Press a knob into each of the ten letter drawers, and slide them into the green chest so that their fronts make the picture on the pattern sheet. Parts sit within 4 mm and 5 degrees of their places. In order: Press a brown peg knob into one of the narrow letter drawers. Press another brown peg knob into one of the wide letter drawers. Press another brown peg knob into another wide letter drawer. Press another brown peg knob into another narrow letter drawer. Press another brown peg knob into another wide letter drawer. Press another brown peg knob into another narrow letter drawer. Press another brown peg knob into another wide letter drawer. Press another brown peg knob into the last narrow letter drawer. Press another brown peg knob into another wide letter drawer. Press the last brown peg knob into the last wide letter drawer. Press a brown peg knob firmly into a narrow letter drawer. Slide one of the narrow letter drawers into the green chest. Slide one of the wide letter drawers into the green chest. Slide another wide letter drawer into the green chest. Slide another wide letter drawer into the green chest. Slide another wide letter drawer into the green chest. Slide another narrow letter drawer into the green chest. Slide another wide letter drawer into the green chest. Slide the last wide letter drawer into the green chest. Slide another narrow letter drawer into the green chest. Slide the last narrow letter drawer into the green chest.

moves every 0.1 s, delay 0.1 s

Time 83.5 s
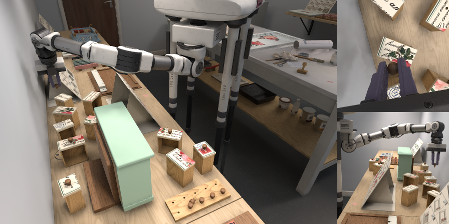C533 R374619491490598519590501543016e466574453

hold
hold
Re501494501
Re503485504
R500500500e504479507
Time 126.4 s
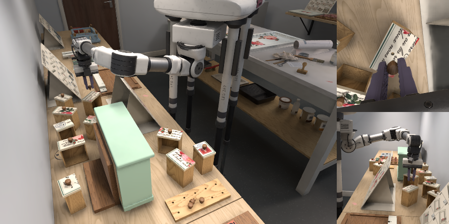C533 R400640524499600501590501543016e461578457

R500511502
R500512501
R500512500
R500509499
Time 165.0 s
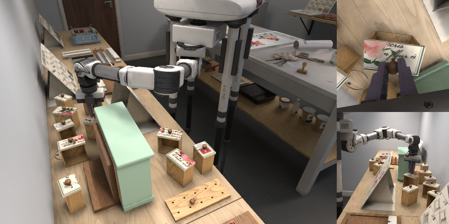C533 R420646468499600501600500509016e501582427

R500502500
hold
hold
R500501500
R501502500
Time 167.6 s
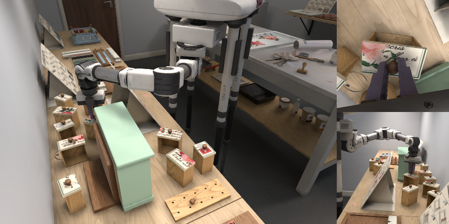C533 R420648468500600501600500509016e500583427

hold
hold
R500502500
R500504500
R500504500
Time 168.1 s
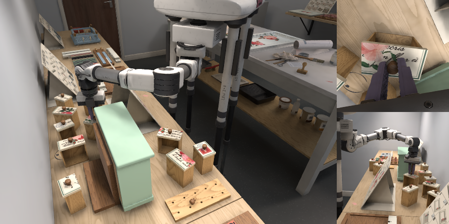C533 R420649468499600501600500509016e500583427

R501504500
R501505500
R501506499
hold
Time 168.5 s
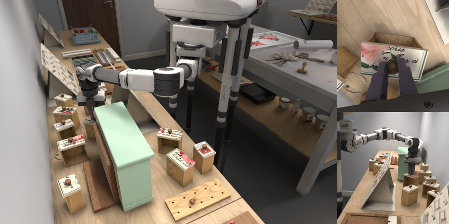C533 R420649468499600501600501509016e501584427

hold
R500503500
R500501500500500500520
hold
hold
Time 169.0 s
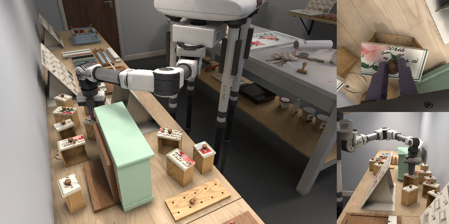C533 R420649468499600501600501509016e501583427

R500500500
hold
hold
hold
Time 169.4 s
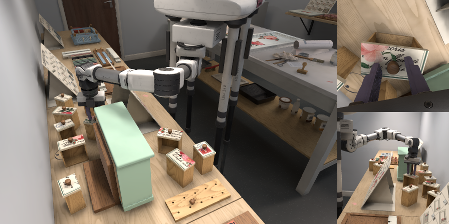C533 R420649468499600501600501509036e501584427

hold
R501496500
R501491500500499500500
R501483500500498500500
R500475500500497500500
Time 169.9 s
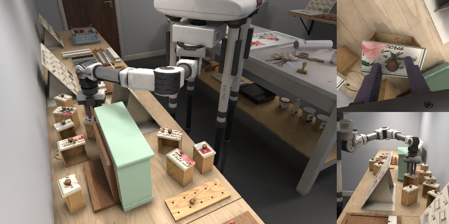C533 R420647468499600501599501510036e501583427

R499465500500496500500
R499457501500495500500
R500452502500494499500
R502450500500493499500
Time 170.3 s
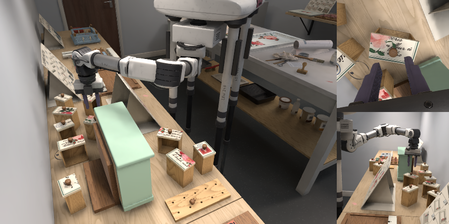C533 R420634468499600501599501515036e502576429

R505451495500492500500
R510453488500490500500
R519461479500486499500
R526470471499484499500
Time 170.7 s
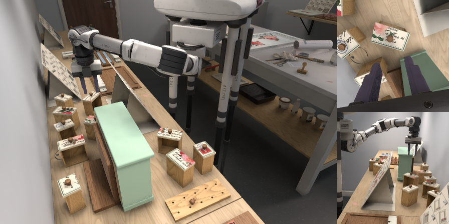C533 R422614466499600501596501527036e505566431

R533482466499483499500
R538490464499483499500
R539495462499483499500
R537495462499483499500
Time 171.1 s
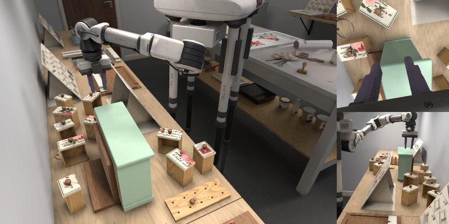C533 R437605451500600499586500551036e520562430

R536496462499483499500
R536497463499483498500
R536499463499483498500
R534499463499483499500
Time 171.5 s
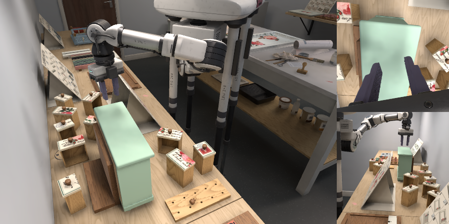C533 R451603435502600498571500571036e537561430

R534498463499483499500
R534497464499483499500
R535498464499482499500
R535500464499482499500
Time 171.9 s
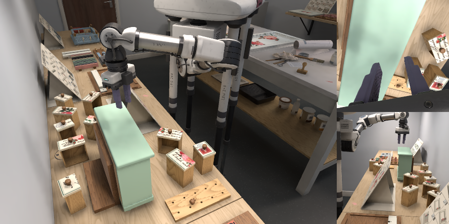C533 R465602420503600498551500586036e549561432

R535502465500482498500
R535503467500482498500
R534505469500482498500
R532508472499482498500
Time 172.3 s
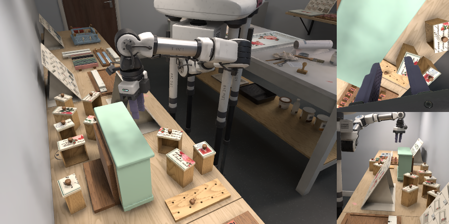C533 R480603405506600499528499596036e559562435

R530511474499482497500
R529512477500482497500
R529514478500481498500
R527515479500481498500
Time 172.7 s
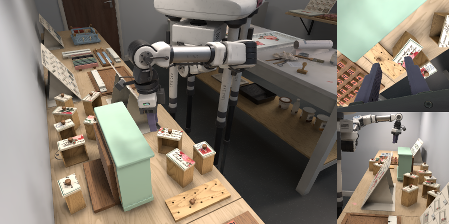C533 R492608395509600501502499600036e564563436

R525515480500482497500
R523514482501482497500
R523515482501482497500
R524516482500482498500
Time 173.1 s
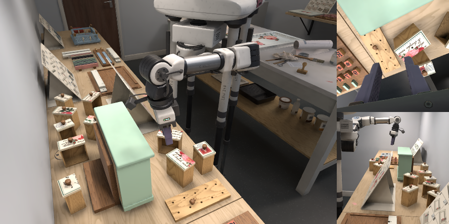C533 R502614387512599505475498597036e567565437

R524517483500482498500
R524518483500482497500
R524521483501482497500
R524526482501482498500
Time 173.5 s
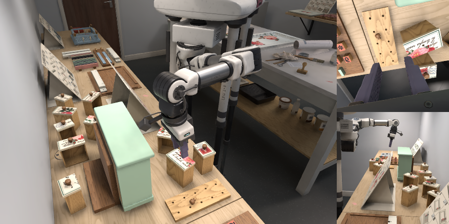C533 R512621379514599509451499587036e569568436

R522534483500484498500
R519541486500487498500
R514547491500490498500
R509549494500493499500
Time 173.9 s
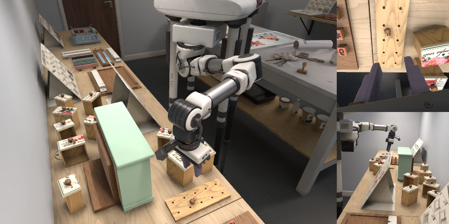C533 R520633374514598512435500576036e570575434

R505548497
R503545499
R501539501
R500532501
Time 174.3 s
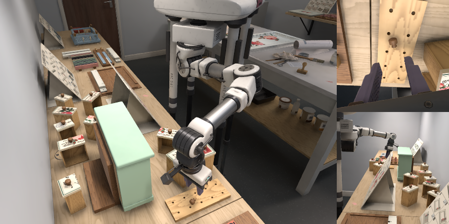C533 R523653372514598514430500572036e572584432

R499525501
R499519500
R499512500
R500507501
